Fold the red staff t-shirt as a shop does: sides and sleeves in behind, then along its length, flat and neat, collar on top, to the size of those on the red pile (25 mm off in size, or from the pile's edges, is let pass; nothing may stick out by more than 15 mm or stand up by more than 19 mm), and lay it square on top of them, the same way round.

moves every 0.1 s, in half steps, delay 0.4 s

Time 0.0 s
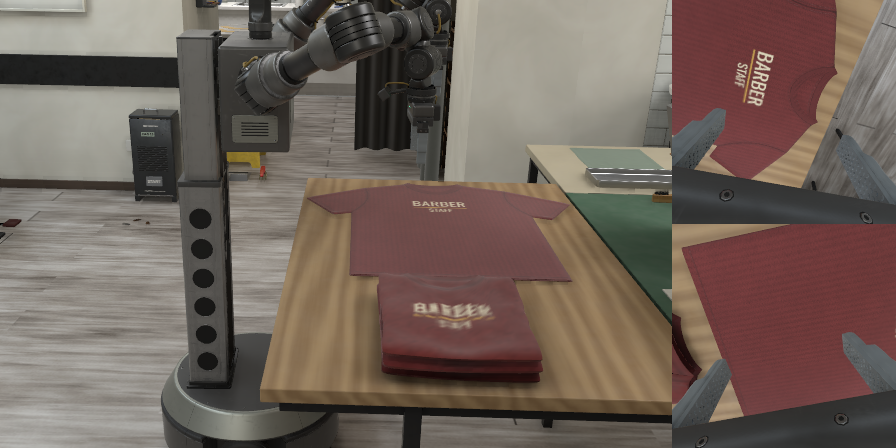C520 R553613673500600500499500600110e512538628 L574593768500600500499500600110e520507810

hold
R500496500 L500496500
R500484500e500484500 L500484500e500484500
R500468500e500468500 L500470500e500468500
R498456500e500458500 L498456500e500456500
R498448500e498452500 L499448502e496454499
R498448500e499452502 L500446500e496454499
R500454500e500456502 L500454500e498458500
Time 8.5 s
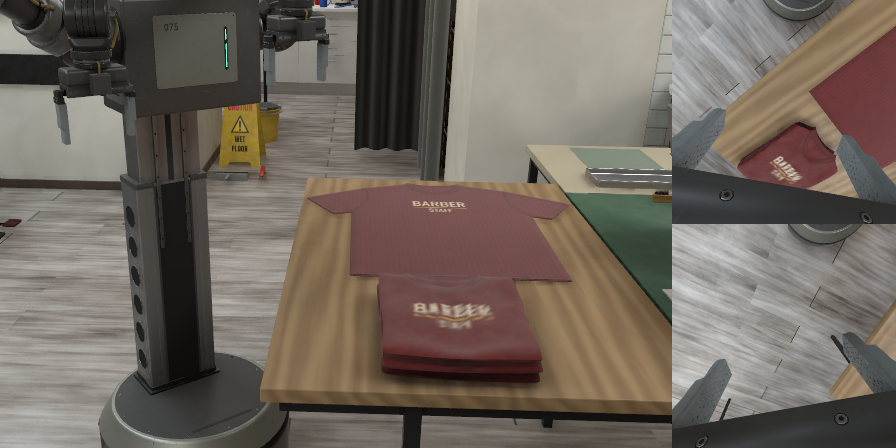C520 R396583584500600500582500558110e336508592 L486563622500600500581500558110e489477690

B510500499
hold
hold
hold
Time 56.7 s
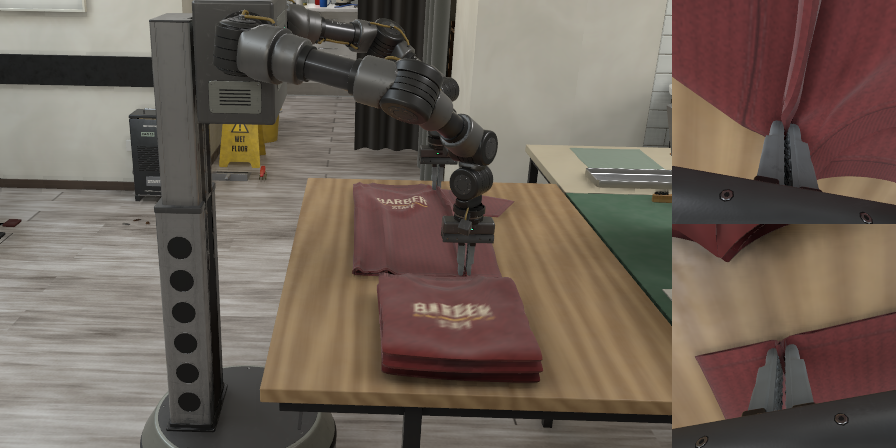C520 R577670632500600500400500505005e539562603 L584670787500600499400500504003e542563813

R471464499500500508500 L470466503500500508500
R467464500501500510500 L468462502500500508500
R465462501501500510500 L464462503501500510500
R461460502501500510500 L462460503501500510500e495466514
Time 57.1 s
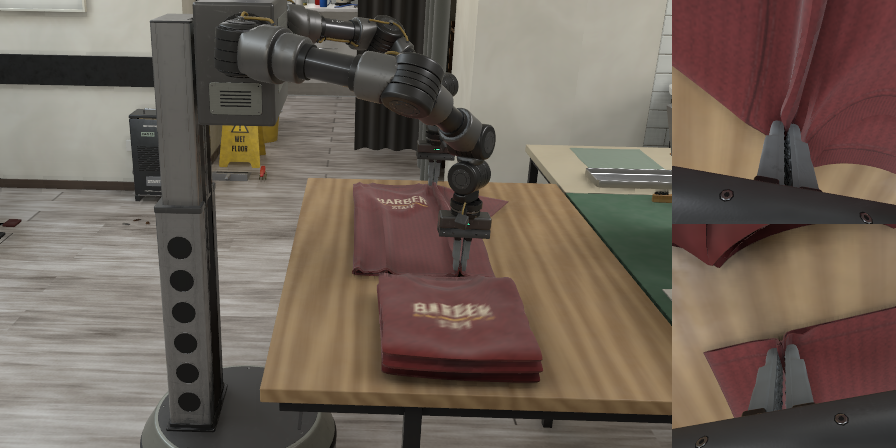C520 R574666632497600500400497505005e539558601 L580666788497600500400497504003e541561816

R459458502501500510500 L459458502501500510500
R455456501501500512500 L457456503501500510500
R453456502501500512500 L455456501501500512500
R451454502501500512500 L453454504501500512500
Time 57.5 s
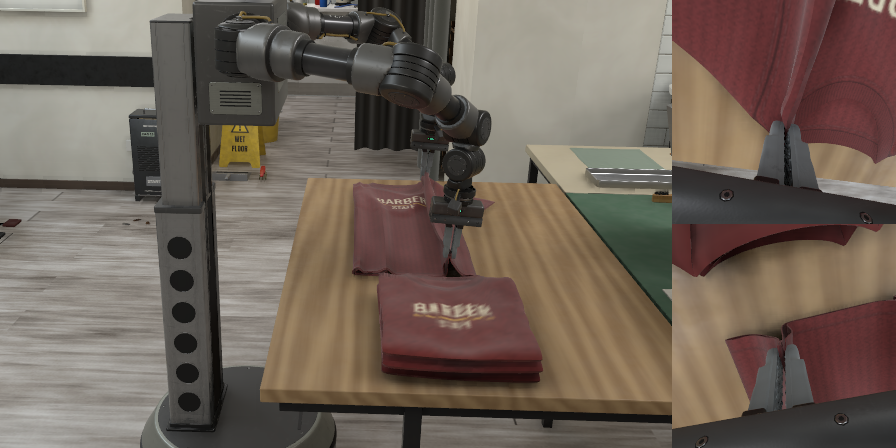C520 R567659632492600501400492505005e537553597 L573659789491600500401491505003e539555820

R453454502501500510500 L452454504501500512500
R451454502501500510500e488468486 L449454503501500510500
R449452503501500510500 L449452503502500510500
R449452503501500510500 L449452503501500510500e485458516
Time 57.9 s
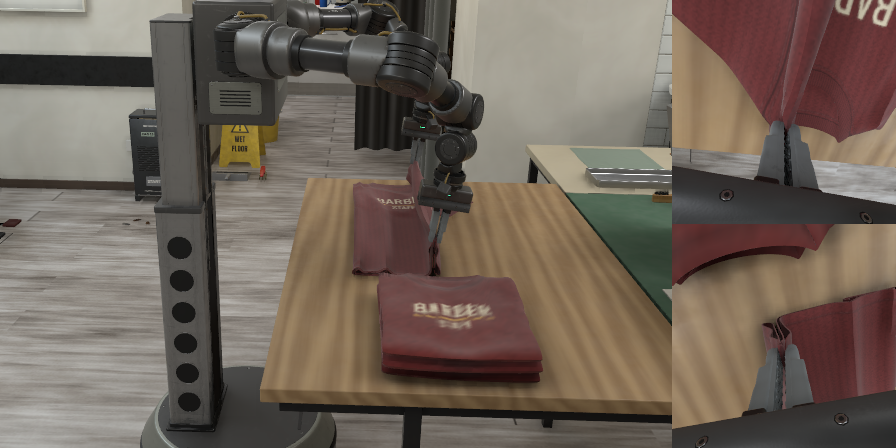C520 R558649632484599501401484505005e535548593 L564649789484599500401484505003e537549824

R451454502501500510500 L451452502501500510500e488452509
R451456502501500510500 L451454502501500510500e486462510
R451456502500500508500 L451456502502500508500
R451456502500498508500 L452456504500500508500
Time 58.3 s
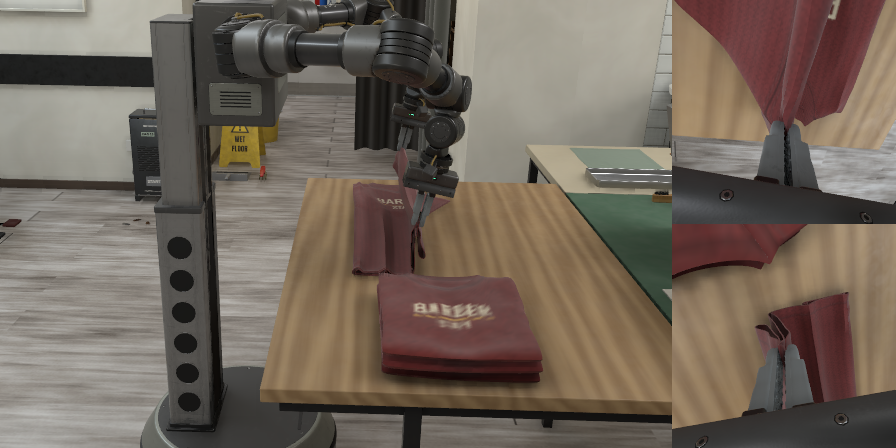C520 R548640633478598502403478505005e532541589 L554640790477597501403477504003e534543828

R451456502500498508500e485464491 L452458504500500508500e483462513
R453458502500500508500e486456495 L453460504500500508500e482458509
R455460501500500506500e486460493 L455460501501500506500e480466511
R457464501500500506500e485474491 L457464501501500506500
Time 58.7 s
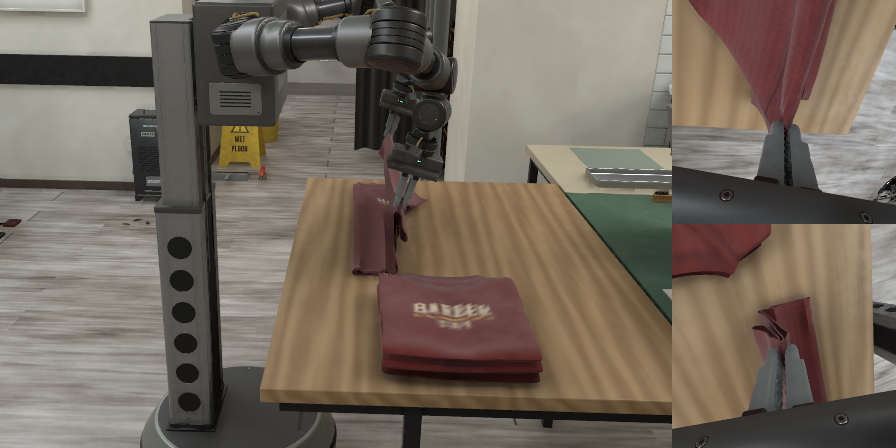C520 R538630633472596502404472505005e529536585 L544630790472596501404472504003e530535832

R459464502500500506500e485476489 L459464502501500506500
R462468503501500506500 L462468503500500506500
R464470503501500504500 L466470503499500504500e481472507
R468472502499500504500 L468472502501500504500e484466504
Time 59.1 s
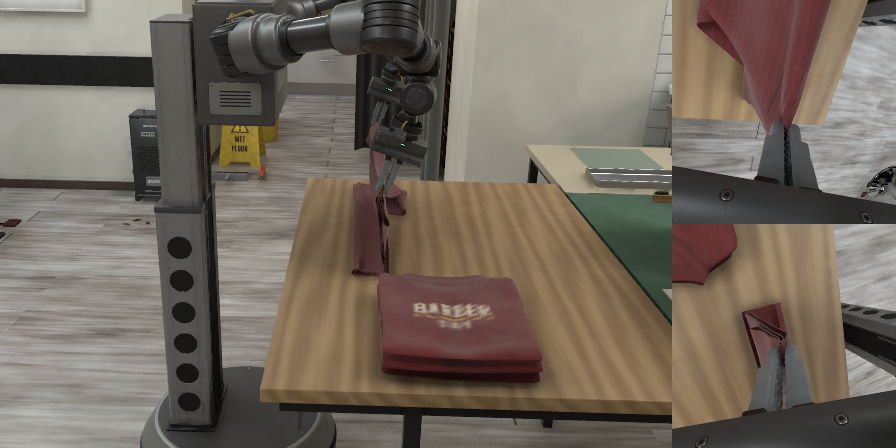C520 R528621634468595502405468504005e526528583 L534621791468595501405468504003e526528835

R471476499499500504500 L471474501501500504500e485474506
R475480500 L473480501e485484508
R480484501 L480484501
R488490501500500502500 L488490501500500502500
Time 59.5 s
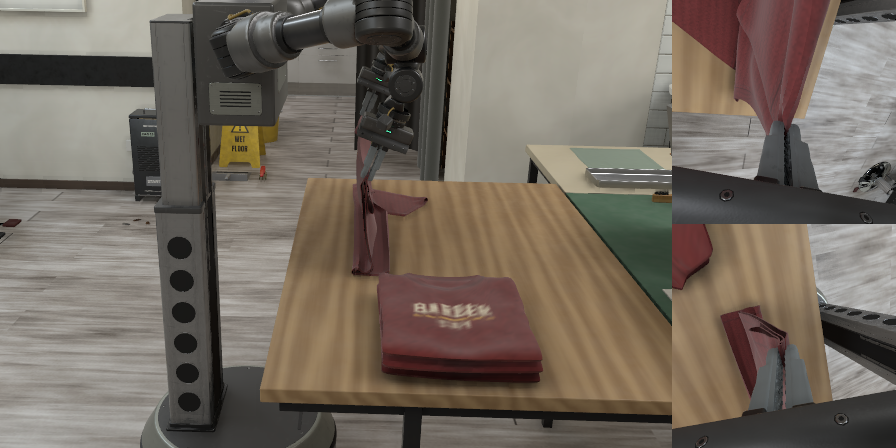C520 R520614634465594502406465504005e522524581 L526614791465594501407465504003e521523838

hold
hold
hold
hold
